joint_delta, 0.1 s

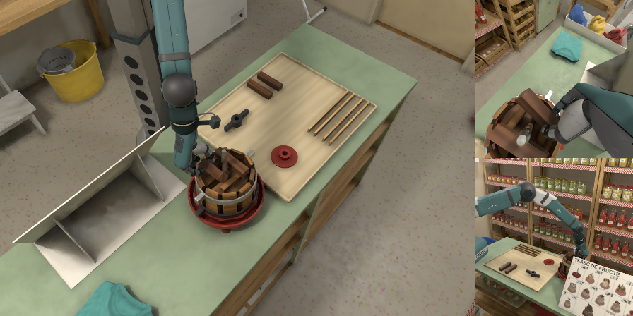R joints 58 63 68 34 61, 442 -550 194, 41 34 -85, -32 -82 -48, 10, tips 15 29 124, 15 63 125, 7 45 63. Torso joints 802. Base. Camera 720 -993 992, -22 52 -83, 92 39 0

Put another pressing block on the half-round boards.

R497508499492503490t500511497i502488497m500500500 B500500500
